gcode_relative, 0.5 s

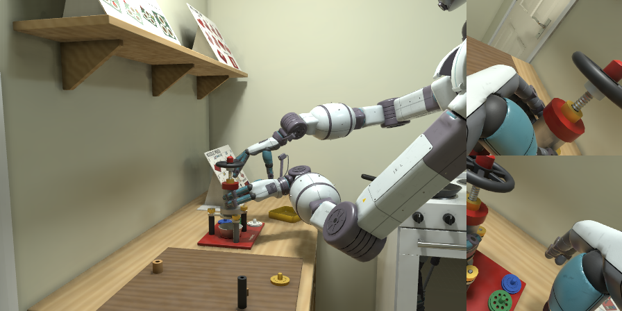R 757 -315 195, 17 4 -98, 96 22 17, 119, tips 21 -14 152, 30 130 154, 6 130 154. L 774 -131 154, 94 -3 -34, -4 -100 0, 42, tips 20 -25 153, 29 -87 154, 5 -88 154. Base. Camera 282 1089 457, 37 -92 -12, -93 -37 -1

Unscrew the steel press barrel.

T2 G91 G1 X0.0 Y0.8 Z-3.4 A0.0 B0.0 C0.0 S45.3
T2 M100 (thumb) -6.9 36.8 10.4
T2 M100 (index) -0.6 -25.7 7.1
T2 M100 (middle) -0.7 -13.0 3.5
